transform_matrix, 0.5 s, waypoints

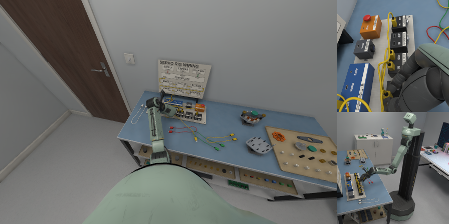R 733 -114 79, 72 -11 -68, -48 -80 -38, 3, tips 19 40 149, 21 70 151, 8 54 75, -14 52 67. Base. Head -8 50. Camera 107 -10 778, 64 -9 -76, -13 -99 0
matrix: 0.501 -0.475 0.724 0.733 -0.596 -0.795 -0.110 -0.114 0.628 -0.376 -0.681 0.079; gripper: 0.003; thumb: 0.019 0.040 0.149; index: 0.021 0.070 0.151; middle: 0.008 0.054 0.075; ring: -0.014 0.052 0.067
base: 0.000 0.000 0.000
head: -0.133 0.869

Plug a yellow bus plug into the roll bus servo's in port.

matrix: 0.526 -0.486 0.697 0.732 -0.528 -0.830 -0.180 -0.115 0.667 -0.273 -0.694 0.075; gripper: 0.000; thumb: 0.020 0.050 0.146; index: 0.023 0.059 0.148; middle: 0.008 0.054 0.076
head: -0.131 0.869
